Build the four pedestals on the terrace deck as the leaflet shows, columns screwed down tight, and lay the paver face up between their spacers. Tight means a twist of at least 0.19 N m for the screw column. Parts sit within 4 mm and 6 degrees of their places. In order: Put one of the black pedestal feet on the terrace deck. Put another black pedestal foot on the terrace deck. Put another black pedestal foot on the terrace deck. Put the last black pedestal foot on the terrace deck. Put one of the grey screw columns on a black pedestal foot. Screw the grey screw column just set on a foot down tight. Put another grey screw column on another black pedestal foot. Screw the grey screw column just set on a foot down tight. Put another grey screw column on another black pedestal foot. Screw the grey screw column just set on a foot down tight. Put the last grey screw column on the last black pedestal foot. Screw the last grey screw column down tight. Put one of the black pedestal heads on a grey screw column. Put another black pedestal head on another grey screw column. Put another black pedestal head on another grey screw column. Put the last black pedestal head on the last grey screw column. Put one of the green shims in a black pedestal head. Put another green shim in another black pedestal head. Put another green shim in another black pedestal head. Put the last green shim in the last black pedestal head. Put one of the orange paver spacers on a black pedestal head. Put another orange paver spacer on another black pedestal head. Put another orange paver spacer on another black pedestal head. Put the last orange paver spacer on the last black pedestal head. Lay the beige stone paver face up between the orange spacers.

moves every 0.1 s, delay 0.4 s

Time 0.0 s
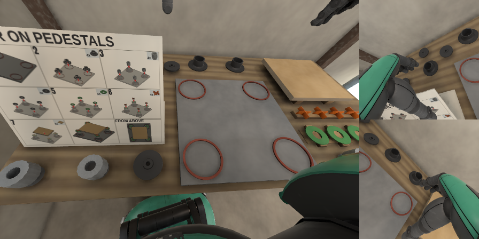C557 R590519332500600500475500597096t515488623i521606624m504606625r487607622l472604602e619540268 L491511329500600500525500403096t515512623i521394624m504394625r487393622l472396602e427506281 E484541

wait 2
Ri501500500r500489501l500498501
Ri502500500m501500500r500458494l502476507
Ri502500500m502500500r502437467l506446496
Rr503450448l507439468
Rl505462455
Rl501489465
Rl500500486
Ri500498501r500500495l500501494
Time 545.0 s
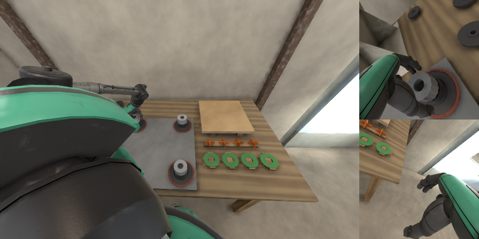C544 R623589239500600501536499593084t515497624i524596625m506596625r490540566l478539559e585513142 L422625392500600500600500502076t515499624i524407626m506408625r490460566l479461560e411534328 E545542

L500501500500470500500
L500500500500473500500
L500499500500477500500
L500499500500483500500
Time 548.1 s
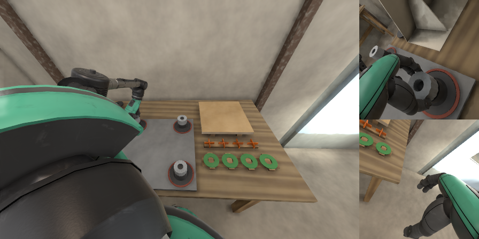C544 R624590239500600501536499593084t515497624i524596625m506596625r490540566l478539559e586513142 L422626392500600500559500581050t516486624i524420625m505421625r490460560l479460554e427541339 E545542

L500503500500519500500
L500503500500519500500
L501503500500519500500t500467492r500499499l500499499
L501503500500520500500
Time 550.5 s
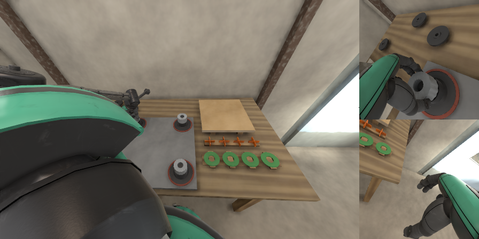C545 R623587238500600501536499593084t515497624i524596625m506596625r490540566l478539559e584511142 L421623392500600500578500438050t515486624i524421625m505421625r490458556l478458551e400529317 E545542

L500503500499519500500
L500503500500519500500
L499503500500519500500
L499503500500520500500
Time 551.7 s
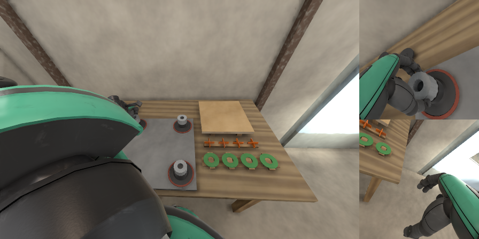C544 R624589239500600501536499593084t515497624i524596625m506596625r490540566l478539559e585513142 L422626393500600501509501400050t514486624i524421625m505422625r490458556l478458551e395526307 E545542

L500502500t501482497i499509499m501509498
L500500500499501500500t500501500i500501500m500501500
Li500499500m500499500
Lt500501500i500498500m500499500
L500500499t500501500i500498500m500498500
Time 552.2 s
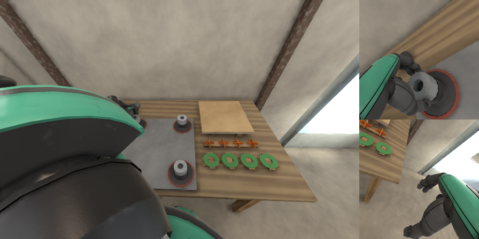C544 R624590239500600501536499593084t515497624i524596625m506596625r490540566l478539559e585513142 L422626393500600501502501400050t514486624i524421625m505421625r490458556l478458551e395525308 E545542

Lt500502500i500497500m500497500
Lt500508500i500492500m500491500r500500503l500501503
Lt501511500i500488500m501487500r500501504
Lt501508500i500492500m501491500r500503504l501502506
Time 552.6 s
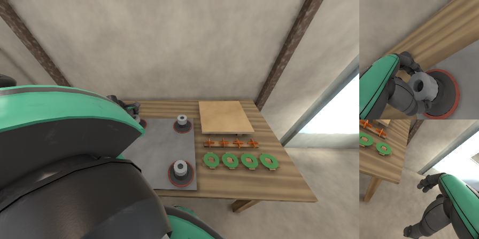C544 R624589239500600501536499593084t515497624i524596625m506596625r490540566l478539559e585513142 L422626392500600500502500400054t514489624i524419625m505420625r490458556l478458551e395525307 E545542

L500499500i500497500m501497500r500501505
Lr500501504l500500503
Lr500499503l500500502
L500500500500499500500r500500502l500500502
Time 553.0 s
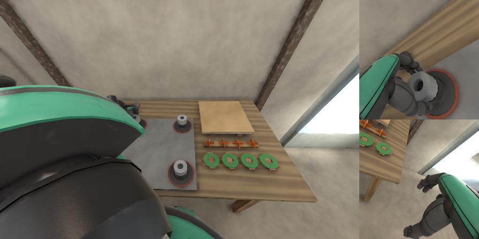C544 R624589239500600501536499593084t515497624i524596625m506596625r490540566l478539559e585513142 L422626392500600500502500400070t514496624i524411625m505411625r490458559l478459553e395525307 E545542

L500500500500496500500t500499500r500500502
L500500500500492500500
L500499500500485500500r500500501
L500499500500479500500
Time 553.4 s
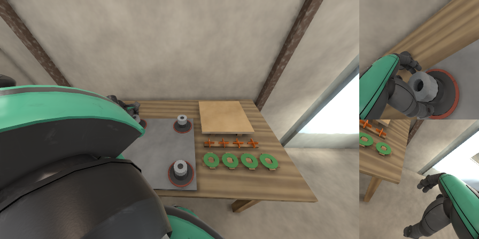C544 R624589239500600501536499593084t515497624i524596625m506596625r490540566l478539559e585513142 L422626392500600500502500400077t515499624i524407625m506408625r490460564l478460558e395525307 E545542

L500500500500474500500
L500500500500471501500
L500500500500470501500
L501500501500470500500
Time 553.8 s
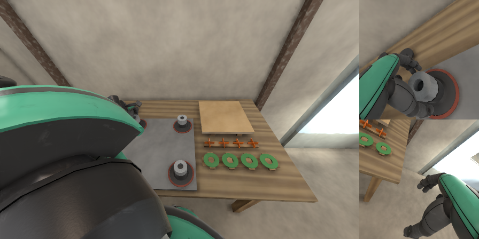C544 R624589239500600501536499593084t515497624i524596625m506596625r490540566l478539559e585513142 L422626392500600500514500401076t515499624i524407625m506408625r490460566l479461559e395526307 E545542

L500500501500469500500
L500500500499469500500
L501500500499469500500
L500500500499469501500
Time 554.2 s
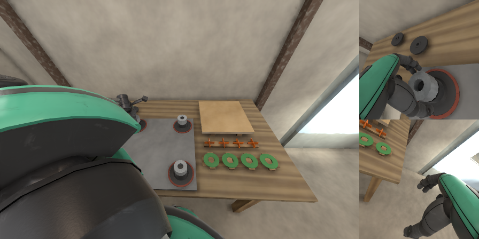C544 R624590239500600501536499593084t515497624i524596625m506596625r490540566l478539559e585513142 L422626392500600500553500415076t515499624i524407625m506408625r490460566l479461559e397529311 E545542

L500500500500470501500
L500500500500470500500
L500500500499470500500
L501500500499470500500
